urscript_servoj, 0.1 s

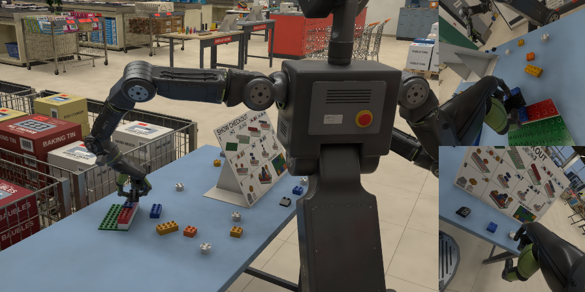R joints 1 40 -31 136 32 -72 6, 310 -118 99, 0 0 -100, 71 71 0, 26, tips 16 18 106, 16 76 108, 6 43 74, -10 40 67, -21 39 60. L joints -3 98 -56 71 159 -69 -149, 181 577 79, 1 0 -100, -2 100 0, 16, tips 18 -25 107, 18 -66 108, 6 -45 62, -10 -43 56, -22 -42 50. Torso joints 467. Base. Camera -1139 473 748, 93 -12 -35, -12 -99 2
servoj([0.0144, 0.7049, -0.5461, 2.3666, 0.5654, -1.2513, 0.1117]) # right
rq_move(185) # right
set_thumb([0.016, 0.018, 0.106]) # right
set_index([0.016, 0.076, 0.108]) # right
set_middle([0.006, 0.043, 0.074]) # right
set_ring([-0.010, 0.040, 0.067]) # right
set_little([-0.021, 0.039, 0.060]) # right
servoj([-0.0568, 1.7038, -0.9787, 1.2326, 2.7701, -1.2048, -2.5972]) # left
rq_move(212) # left
set_thumb([0.018, -0.025, 0.107]) # left
set_index([0.018, -0.066, 0.108]) # left
set_middle([0.006, -0.045, 0.062]) # left
set_ring([-0.010, -0.043, 0.056]) # left
set_little([-0.022, -0.042, 0.050]) # left
set_torso([0.467])
set_base([0.000, 0.000, 0.0000])

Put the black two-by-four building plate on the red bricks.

rq_move(184) # right
set_thumb([0.017, 0.018, 0.106]) # right
set_ring([-0.010, 0.040, 0.066]) # right
set_little([-0.022, 0.039, 0.059]) # right
servoj([-0.0725, 1.6818, -1.0288, 1.1385, 2.7249, -1.2859, -2.7749]) # left
rq_move(253) # left
set_thumb([0.018, -0.036, 0.102]) # left
set_index([0.020, -0.052, 0.101]) # left
set_middle([0.006, -0.045, 0.063]) # left
set_ring([-0.010, -0.044, 0.055]) # left
set_little([-0.021, -0.042, 0.050]) # left
